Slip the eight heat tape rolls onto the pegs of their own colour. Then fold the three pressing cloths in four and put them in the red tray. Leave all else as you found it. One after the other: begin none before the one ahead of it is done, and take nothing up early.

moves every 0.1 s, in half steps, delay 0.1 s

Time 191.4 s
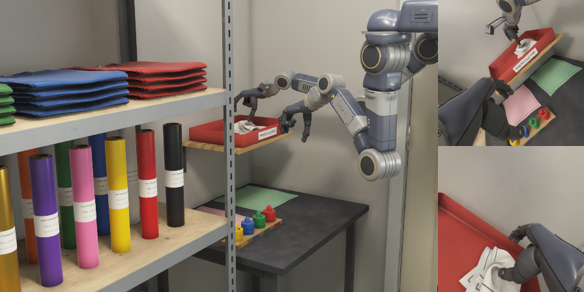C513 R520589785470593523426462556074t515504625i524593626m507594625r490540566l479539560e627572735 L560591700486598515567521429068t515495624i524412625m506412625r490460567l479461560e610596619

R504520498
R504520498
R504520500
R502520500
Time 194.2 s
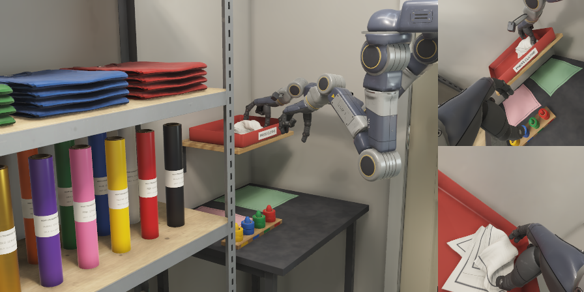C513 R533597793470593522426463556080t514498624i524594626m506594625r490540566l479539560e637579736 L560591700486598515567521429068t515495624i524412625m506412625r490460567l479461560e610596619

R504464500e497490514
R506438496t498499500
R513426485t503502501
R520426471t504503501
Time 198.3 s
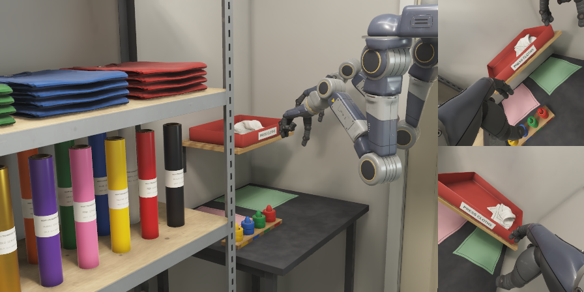C513 R581587760484598513422479559080t515499624i524594626m506594625r490540566l479539560e660600719 L560597700486598515567521429068t515495624i524412625m506412625r490460567l479461560e610603619

R502550498e506544496 L502550498e504542494
R502546498e504542496 L502548498e504542496
R502542498e500542498 L502542498e500542500
R502542500e498542500 L502542498e498542502
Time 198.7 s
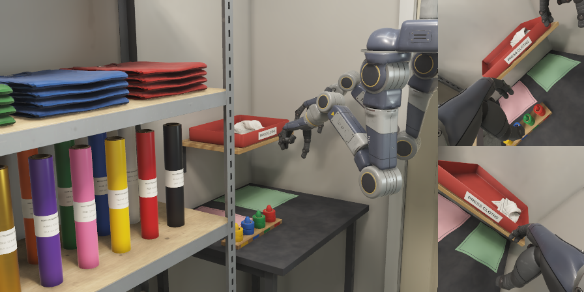C513 R581598760484598513422479559080t515499624i524594626m506594625r490540566l479539560e661610718 L560607700486598515567521429068t515495624i524412625m506412625r490460567l479461560e611612618

R502542500e498542502 L500542500e498542502
R502542498e500542502 L502542500e500542502
R502538498e498540502 L502538498e498542504
R502538498e496540502 L502538498e498542502
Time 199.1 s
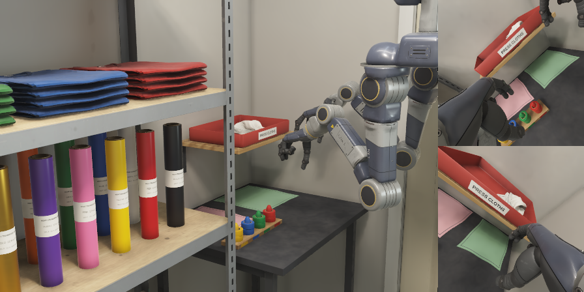C513 R581608760484598513422479559080t515499624i524594626m506594625r490540566l479539560e661619718 L560617700486598515567521429068t515495624i524412625m506412625r490460567l479461560e611621618

R500538498e498540502 L500540498e498542502
R500540498e498540502 L502540498e498542502
R502540500e498542502 L502540498e498542502
R502540498e498542500 L502540498e498542502
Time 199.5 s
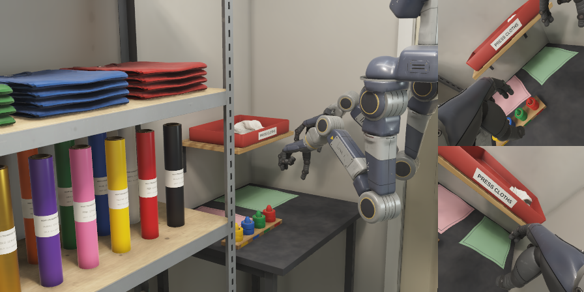C513 R581616760484598513422479559080t515499624i524594626m506594625r490540566l479539560e661628719 L560626700486598515567521429068t515495624i524412625m506412625r490460567l479461560e610631618

R502540498e498542500 L502540500e498542502
R502540498e500542502 L502540500e500542502
R502540500e500542502 L500540498e500542502
R502538500e496540502 L502538498e498542502
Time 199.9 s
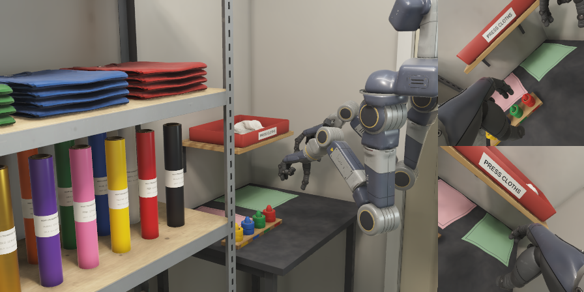C513 R581626760484598513422479559080t515499624i524594626m506594625r490540566l479539560e661637719 L560635700486598515567521429068t515495624i524412625m506412625r490460567l479461560e610640618

R502532498e492538506 L502532498e495542508
R500520498e493530508 L500520500e495532510
R500508498e494514504 L500510500e496516506
L502502498
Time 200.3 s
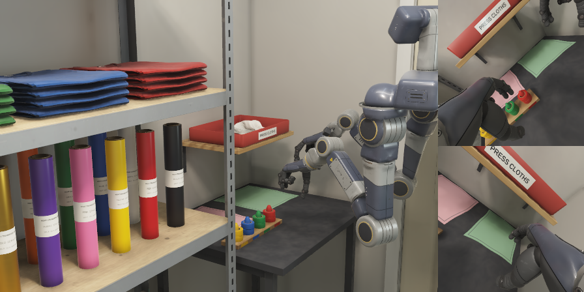C513 R581631760484598513422479559080t515499624i524594626m506594625r490540566l479539560e660643720 L560641700486598515567521429068t515495624i524412625m506412625r490460567l479461560e610646620

hold
hold
hold
hold
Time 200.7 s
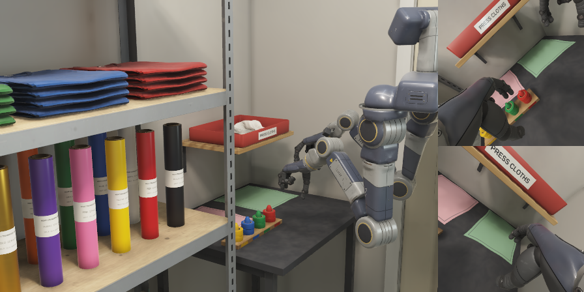C513 R581632760484598513422479559080t515499624i524594626m506594625r490540566l479539560e660643720 L560641700486598515567521429068t515495624i524412625m506412625r490460567l479461560e610646620

Ri499502500m500498500
Rt500497500i497505500m499481496
Rt500493500i494508499m499461480
Rt500490499i493509498m500458462
Rm501472461
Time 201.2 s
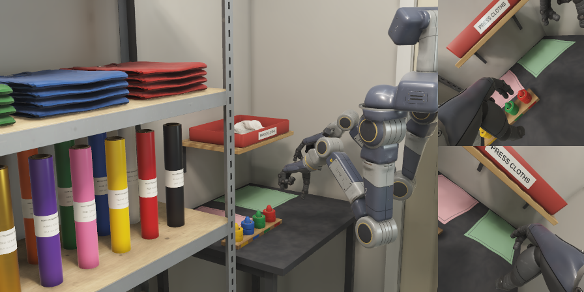C513 R581632760484598513422479559072t514492624i518603625m505555603r490540566l479539560e660643720 L560641700486598515567521429068t515495624i524412625m506412625r490460567l479461560e610646620

Rm501489475
hold
Rm500499494
Rm500500495
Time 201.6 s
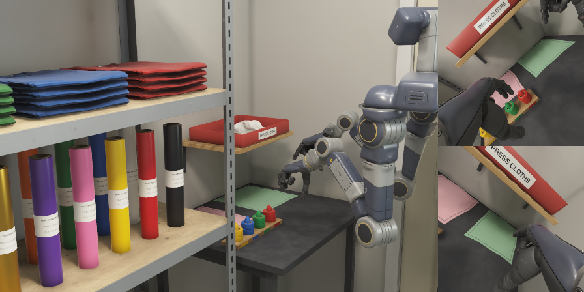C513 R581632760484598513422479559071t514488623i516606624m506544578r490540566l479539560e660643720 L560641700486598515567521429068t515495624i524412625m506412625r490460567l479461560e610646620

Lt500501500i499499500m500501500
Rm500500499 Lt500505501i497494501m499516495
Lt500511500i495488500m499532481
Lt500514499i493486498m500539459
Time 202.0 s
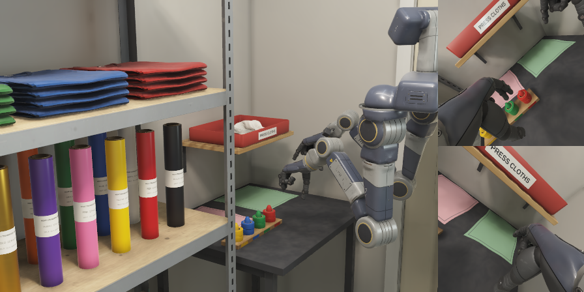C513 R581632760484598513422479559071t514488623i516606624m506544574r490540566l479539560e660643720 L560641700486598515567521429068t515501625i521404626m505430618r490460567l479461560e610646620

Lt500512498m501526457
Li497495498
hold
Lm500500497
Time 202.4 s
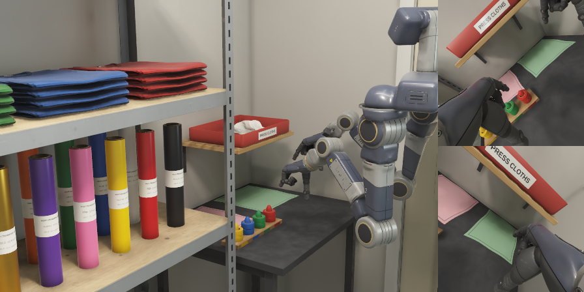C513 R581632760484598513422479559071t514488623i516606624m506544574r490540566l479539560e660643720 L560641700486598515567521429072t515512623i515394624m506456576r490460567l479461560e610646620

Lm500500499
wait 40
R494516504t500507502i499492502
R487536511498500500500t500516502i499483502
R477558519498500498500i500485501
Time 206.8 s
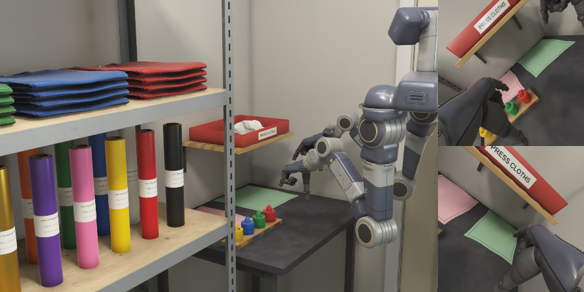C513 R580634760484598513422480559065t515492624i515600625m506544574r490540566l479539560e661644719 L560641700486598515567521429072t515513623i515394623m506456575r490460567l479461560e610646620

R470570526498500498500t500509500i500496500
R470574526498500498500t500500499i500498500
R468572526498500498500t500501499
R462566530498500496500t500501500i500496500
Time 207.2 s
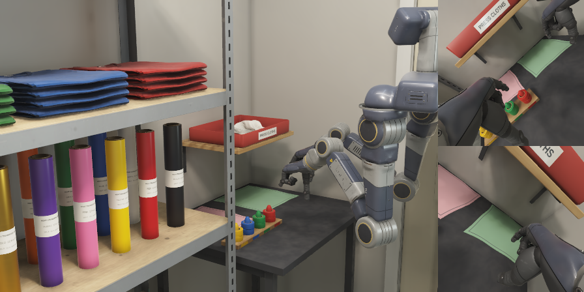C513 R574649766486598510421482559048t515503625i515590626m506544574r490540566l479539560e662644718 L560641700486598515567521429072t515513623i515394623m506456575r490460567l479461560e610646620

R452556537498500494500t501514500i501485500m500500497r500500498l500501498
R445546543496500492500t500505500i500496500m500500499r499500500l500500499
R441540546493500490500t500498500i500505500m500500501l500500501
R439538546493500490500r500500501l500500501
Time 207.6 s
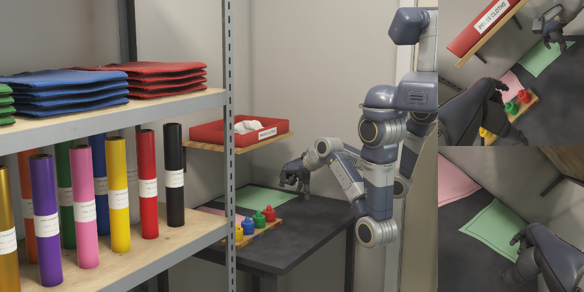C513 R563662775492599507420489560036t515511625i515581626m506544573r490540565l479539559e653640726 L560641700486598515567521429072t515513623i515394623m506456575r490460567l479461560e610646620

R439538546494500492500
R450538537494500492500
R464538528496500494500
R479536515498500496500
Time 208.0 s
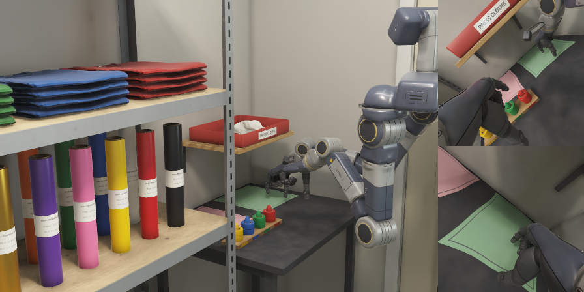C513 R552671784499600501420499560045t515506625i515588626m506544574r490540566l478539560e642632734 L560641700486598515567521429072t515513623i515394623m506456575r490460567l479461560e610646620

R490530505
R498516498500500500500
R500504498
Rt501506500i501494500m500500499
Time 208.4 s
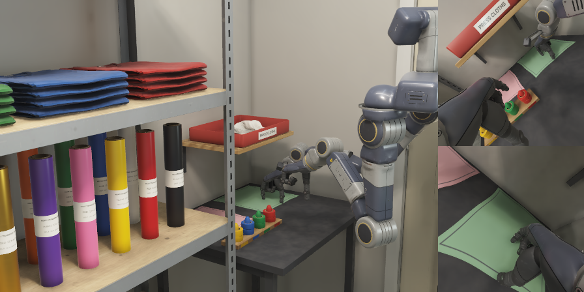C513 R549676785500600500420500560046t514505625i515589626m506544575r490540566l478539560e640631735 L560641700486598515567521429072t515513623i515394623m506456575r490460567l479461560e610646619

Rt501517499i501484499m500500497r500500497l501500497
R504504498t502526498i502475498
R513504491i501481498m500500497r500500497
R525504482m500500497r500500497l501500498
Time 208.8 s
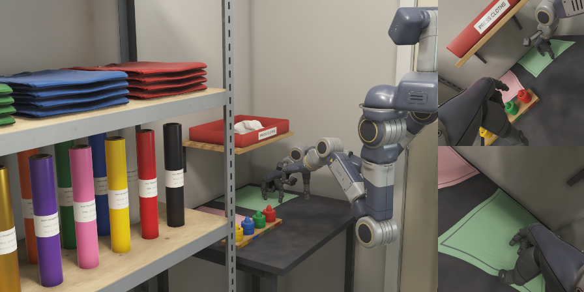C513 R550676785500600500420500560024t515517624i516569625m506544572r490540563l479539557e641632734 L560641700486598515567521429072t515513623i515394623m506456575r490460567l479461560e610646620

R536504474t500496500i498511501m500500502r500500502l500500502
R544504465t500479501i498521502m500499504r500501504l500500502
R552502461t500469501i499522501
R556504459t500472499i500515499m500500502r500500502l500500502
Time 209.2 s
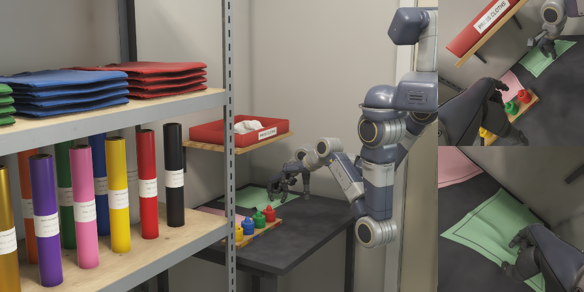C513 R557676779499600501420499560029t515518624i515582626m506543573r490540565l479539558e649638728 L560641700486598515567521429072t515513623i515394623m506456575r490460567l479461560e610646620

R554506459t500478498i500505499
R552506459t500486498i500499500
R550504461t500492499
R550502461t500501500
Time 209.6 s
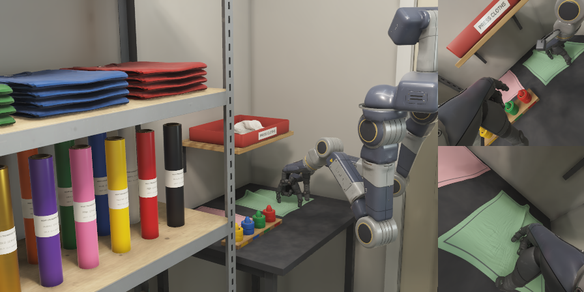C513 R567676771499600500420499560059t515493623i515592625m506543575r490540566l479539560e658643720 L560641700486598515567521429072t515513623i515394623m506456575r490460567l479461560e610646620

R550500461t500510501i500495500
R550500461t500512501i500494500
R550502461
R550504461i501495501
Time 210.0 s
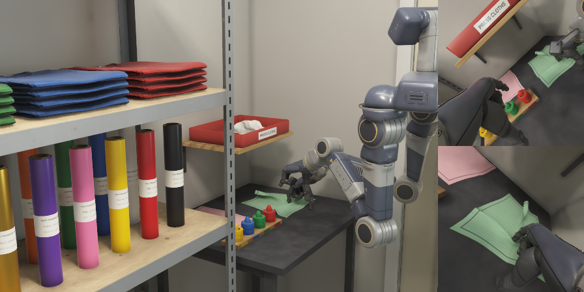C513 R577676763499600501420499560049t515503624i515590625m506543575r490540566l479539560e667646712 L560641700486598515567521429072t515513623i515394623m506456575r490460567l479461560e610646620

R550504463t500502501
R550506461
R550506461i500499500
R550506459t500494500
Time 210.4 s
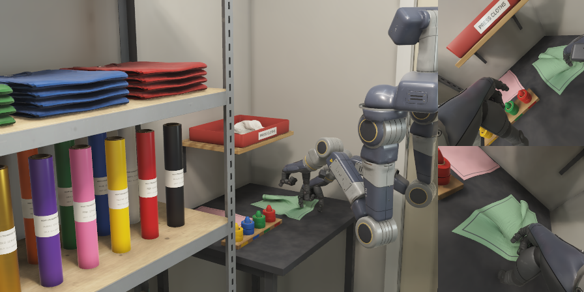C513 R587676755499600501420499560038t515511625i515586626m506543575r490540566l479539560e676646703 L560641700486598515567521429072t515513623i515394623m506456575r490460567l479461560e610646620

R550506459t500492500i500501500
R552504461t500491500
R550504465t500491499
R544504469i500499500
